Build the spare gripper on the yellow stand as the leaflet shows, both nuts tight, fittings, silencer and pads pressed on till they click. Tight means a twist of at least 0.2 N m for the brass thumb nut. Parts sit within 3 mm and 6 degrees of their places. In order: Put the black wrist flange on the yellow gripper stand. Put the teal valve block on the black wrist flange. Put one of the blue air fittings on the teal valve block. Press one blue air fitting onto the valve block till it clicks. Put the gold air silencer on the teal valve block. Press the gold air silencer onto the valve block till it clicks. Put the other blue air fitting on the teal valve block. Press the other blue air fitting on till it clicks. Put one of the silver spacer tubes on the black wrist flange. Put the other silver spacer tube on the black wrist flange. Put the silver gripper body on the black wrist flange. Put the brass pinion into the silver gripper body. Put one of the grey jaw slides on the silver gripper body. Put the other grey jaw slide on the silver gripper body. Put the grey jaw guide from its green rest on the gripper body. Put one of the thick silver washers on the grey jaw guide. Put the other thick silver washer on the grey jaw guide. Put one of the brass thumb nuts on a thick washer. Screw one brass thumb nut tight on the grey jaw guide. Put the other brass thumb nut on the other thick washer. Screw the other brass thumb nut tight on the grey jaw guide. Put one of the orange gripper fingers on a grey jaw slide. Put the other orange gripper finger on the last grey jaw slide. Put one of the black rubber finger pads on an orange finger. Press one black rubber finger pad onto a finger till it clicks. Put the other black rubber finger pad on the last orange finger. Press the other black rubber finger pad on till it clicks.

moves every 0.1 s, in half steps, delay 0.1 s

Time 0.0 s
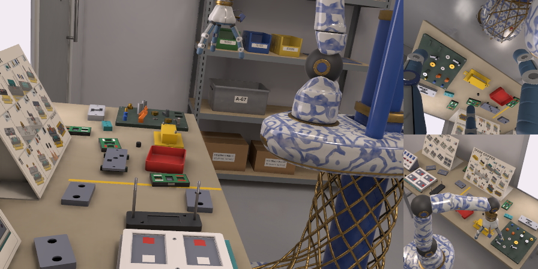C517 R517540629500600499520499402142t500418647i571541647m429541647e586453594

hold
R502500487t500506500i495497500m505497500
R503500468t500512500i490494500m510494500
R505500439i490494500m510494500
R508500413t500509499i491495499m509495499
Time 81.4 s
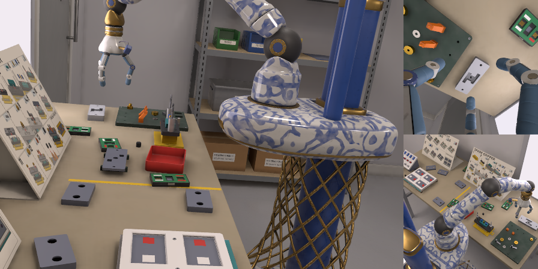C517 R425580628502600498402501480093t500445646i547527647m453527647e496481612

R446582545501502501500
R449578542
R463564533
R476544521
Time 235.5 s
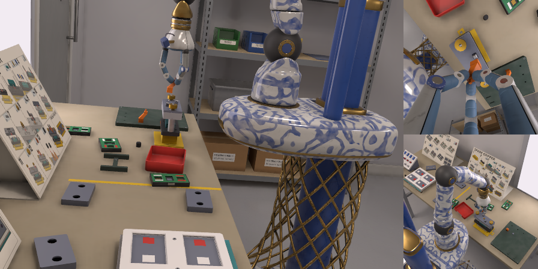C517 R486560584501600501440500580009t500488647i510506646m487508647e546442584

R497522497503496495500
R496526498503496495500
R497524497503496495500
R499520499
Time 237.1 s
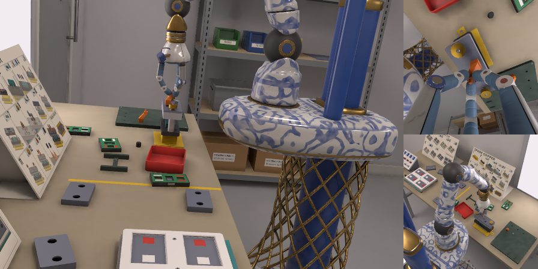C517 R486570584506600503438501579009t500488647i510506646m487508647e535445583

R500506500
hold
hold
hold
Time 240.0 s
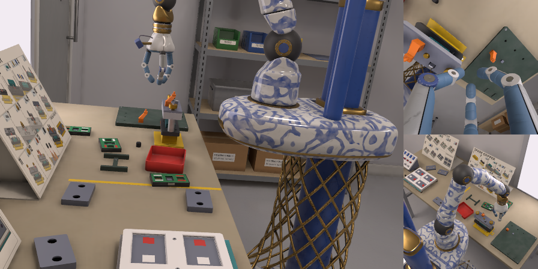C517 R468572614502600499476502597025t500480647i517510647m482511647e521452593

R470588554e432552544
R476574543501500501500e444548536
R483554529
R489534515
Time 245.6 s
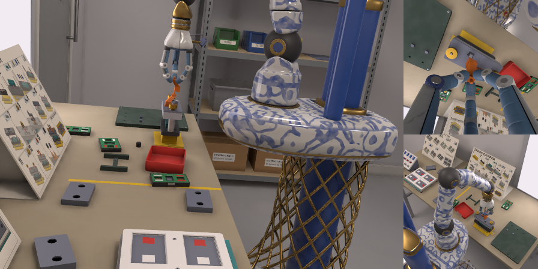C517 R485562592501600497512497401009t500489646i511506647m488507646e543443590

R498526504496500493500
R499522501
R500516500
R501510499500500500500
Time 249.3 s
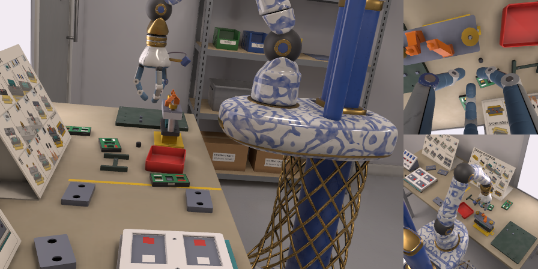C517 R469581571502600500441501419024t500481646i517510647m483510647e519453586

R479600473
R482586476
R487564482500500503500
R495538491
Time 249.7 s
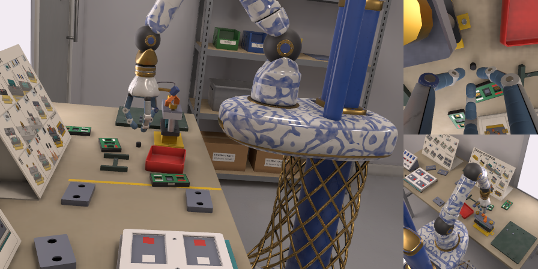C517 R466597567502600500441501420024t500481646i517510647m483510647e504464582

R500516497
hold
hold
hold
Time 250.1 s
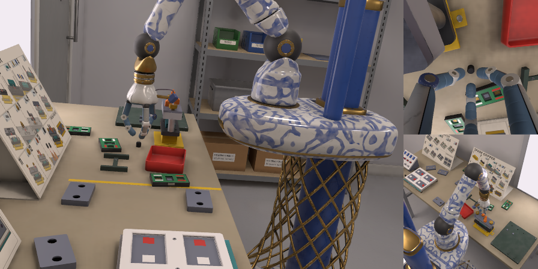C517 R465599566501600500441500419024t500481646i517510647m483510647e503465581

R500512500
R500526500
R499532499
R500530500t500503500i497498500m502498500
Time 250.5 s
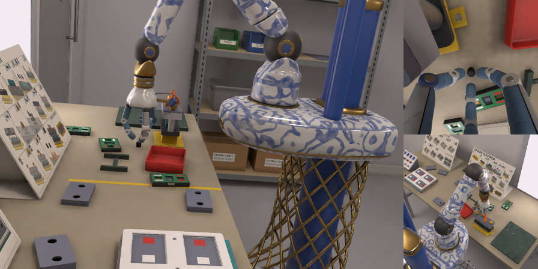C517 R465604566501600500441501419024t500481647i517510647m483510647e500468580

R500520500t500505500i495497500m504497500
R500512500m504497500
Rt500505500i495497500m505497500
Rt500505500i495497500m505497500
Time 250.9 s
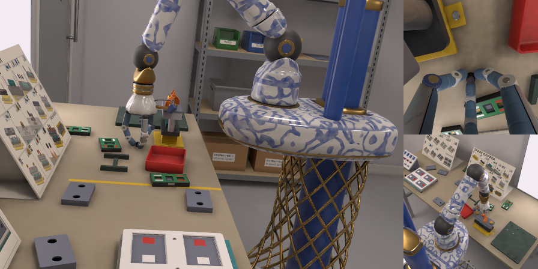C517 R465606566501600500441500419013t500486647i512507647m487507647e498470580

Rt500503500i495497500m503499500
Rt500503498i495498497m504498497
R501500501t500506496i492495494m509495494
R500484503i491495494
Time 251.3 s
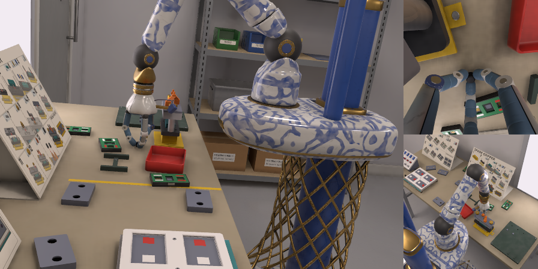C517 R466606566501600500441500419011t500487646i511506646m488507646e498470580

R500462500i492495495
R501434499i492496496
R500410500
R501400501
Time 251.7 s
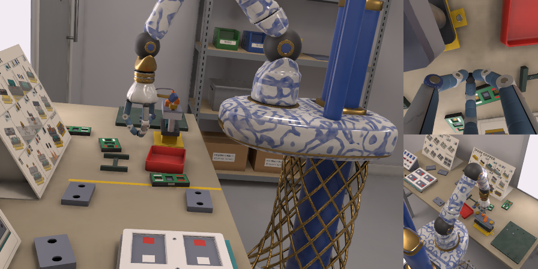C517 R465593566500600500441500419010t500487646i511506646m488507646e507461582

R501398501
R501398501
R504398504499498499500
R516402518499492499500
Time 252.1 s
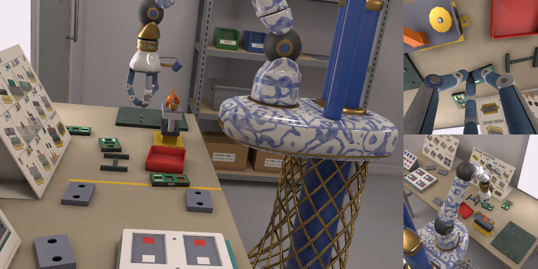C517 R466567567500600499442499418010t500487646i511506646m488507646e522451585

R529416536500486497500
R543448558500478497500
R557480573499474499500
R561502577499478499500
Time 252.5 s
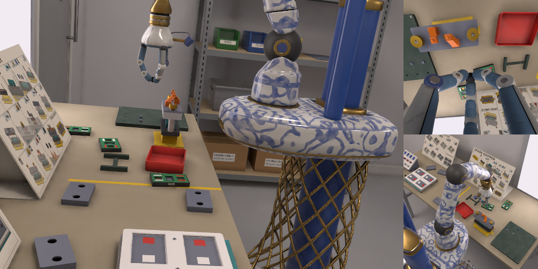C517 R476558580500600498456498410010t500487646i511506646m488507646e538444587

R558510574500484497500m507495496
R545512559500492497500
R529510538
R514506519
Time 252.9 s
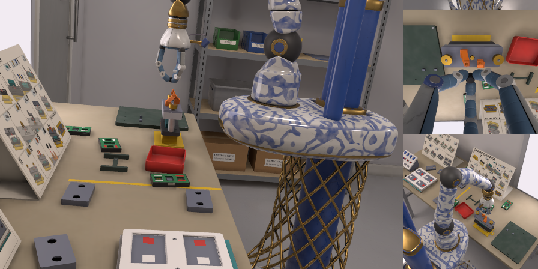C517 R485560591501600498461498408010t500487646i511506646m488507646e545443589

hold
hold
hold
R499510499501498499500
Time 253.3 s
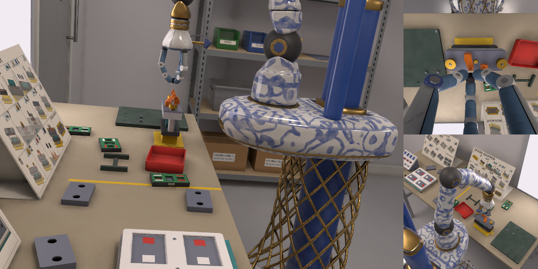C517 R485561592501600498461499408010t500487646i511506646m488507646e545443589

R500520497503498497500
R500520497
R500516500
R501512501
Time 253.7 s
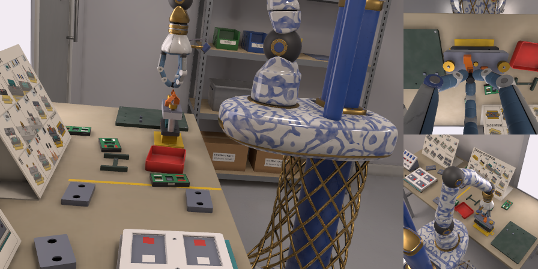C517 R485565591503600499462500408010t500487646i511506646m488507646e541444590

R500508500
R500506500
R500508500
R500508500i493496496m507494496
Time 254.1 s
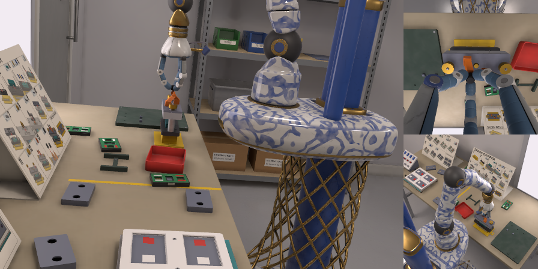C517 R485567591503600499462500408010t500487646i511506646m488507646e539444590

hold
R500502500
hold
hold
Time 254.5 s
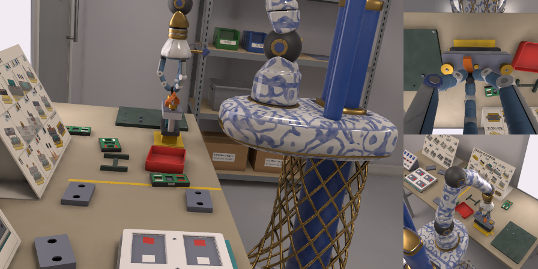C517 R485567591503600499462500408010t500486646i511506646m488506646e539444590

hold
R503500500t500514492i484491490m516490490
Rm517490489
R501500501t500505498i495497497m506496497
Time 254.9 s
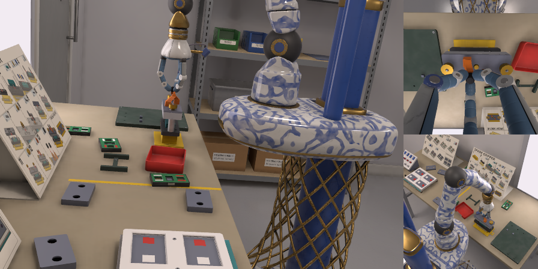C517 R486567591503600499462500408009t500487646i510506646m488506646e539444590

Rt500499500i501500500m499500500
Rt500498500i502501500m498500500
Rt500497500i502501500m498501500
Rt500497500i503501500m498501500
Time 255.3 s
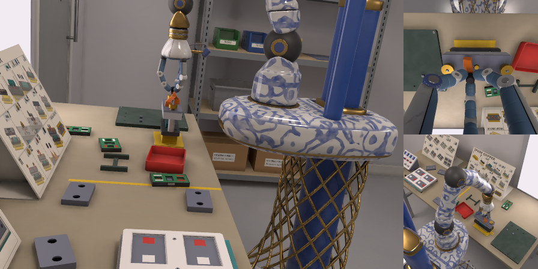C517 R486567592503600499462500408014t500485646i512507646m486507646e539444590

Rt500496500i504502500m496502500
Ri504502500m497501500
Rm498501500
Rm499501500
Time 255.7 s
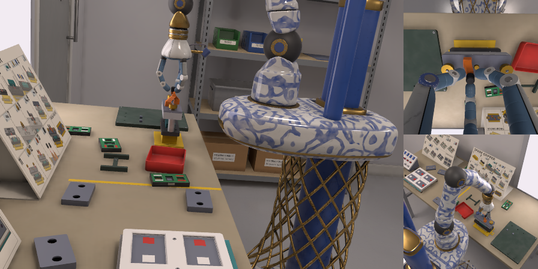C517 R486567592503600499462500408022t500481646i516509646m483509646e539444590

Ri501501500
R500492500
R500482500
R500480500500500503500
R499482501
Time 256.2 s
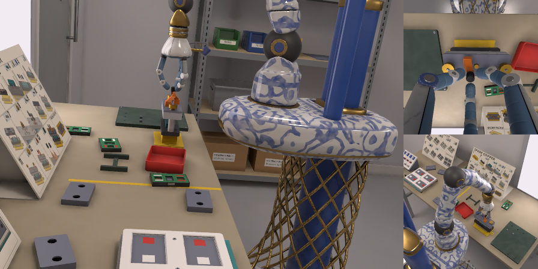C517 R486565592502600499462500408023t500481646i517510646m483509646e542444590

R499490501
hold
hold
R500498500t500504500i497498500m504498500
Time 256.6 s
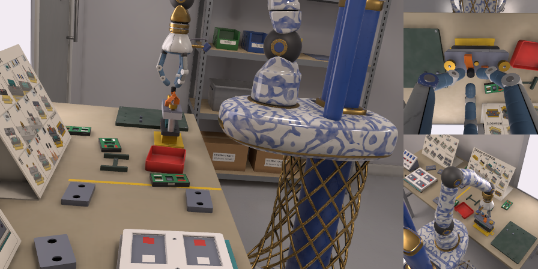C517 R485563592501600499462500408023t500481646i517510646m483509646e543443589

hold
Rm504498500
Rt500504500i497498500m504498500
Ri497498500m504498500
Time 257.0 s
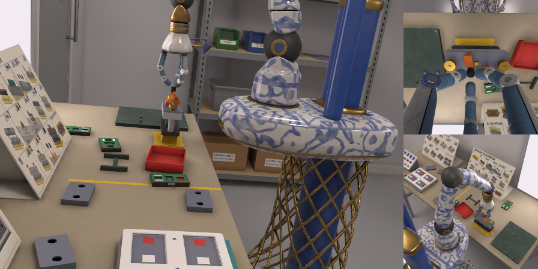C517 R485563592501600499462500408016t500485646i514508646m486507646e543443589

Rt500504500i497498500m504498500
Rt500504500i496498500m504498500
Rm504498500
Rt500504500i496498500m504498500
